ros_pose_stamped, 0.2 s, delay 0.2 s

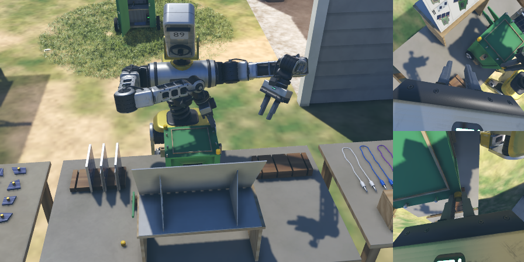R 256 113 260, 1 35 -94, -100 0 -1, 17. L 423 293 407, 29 -41 -86, -82 -57 0, 30. Base. Camera 1713 -99 1334, -79 8 -61, 10 100 0
right_pose: {position: {x: 0.2558, y: 0.1132, z: 0.2598}, orientation: {x: -0.695, y: 0.697, z: 0.121, w: 0.128}}
right_gripper: {position: 0.0170}
left_pose: {position: {x: 0.4233, y: 0.2931, z: 0.4075}, orientation: {x: 0.856, y: -0.446, z: 0.231, w: 0.120}}
left_gripper: {position: 0.0298}
base: {forward: 0.0000, left: 0.0000, turn_left: 0.000}

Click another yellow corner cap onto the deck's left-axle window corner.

right_pose: {position: {x: 0.2558, y: 0.1133, z: 0.2588}, orientation: {x: -0.695, y: 0.698, z: 0.120, w: 0.126}}
right_gripper: {position: 0.0320}
left_pose: {position: {x: 0.4234, y: 0.2929, z: 0.4081}, orientation: {x: 0.856, y: -0.447, z: 0.231, w: 0.120}}
base: {forward: -0.0002, left: -0.0001, turn_left: 0.000}
